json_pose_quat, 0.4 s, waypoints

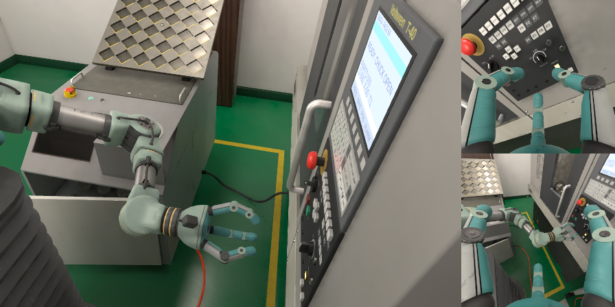R 324 -39 1431, 38 88 -29, 78 -47 -40, 142, tips 0 -82 147, 71 41 147, -71 41 147. L 666 134 1143, 100 1 0, 1 -100 -4, 50, tips 0 33 147, 28 -16 147, -28 -16 147. Camera 655 -252 1677, -9 76 -64, 98 17 7
{"right": {"position": [0.324, -0.039, 1.431], "rotation": [0.426, -0.751, -0.286, -0.416], "gripper": 0.142, "thumb": [0.000, -0.082, 0.147], "index": [0.071, 0.041, 0.147], "middle": [-0.071, 0.041, 0.147]}, "left": {"position": [0.666, 0.134, 1.143], "rotation": [0.016, -0.707, 0.011, -0.707], "gripper": 0.050, "thumb": [0.000, 0.033, 0.147], "index": [0.028, -0.016, 0.147], "middle": [-0.028, -0.016, 0.147]}}

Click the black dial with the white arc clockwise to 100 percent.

{"done": true}
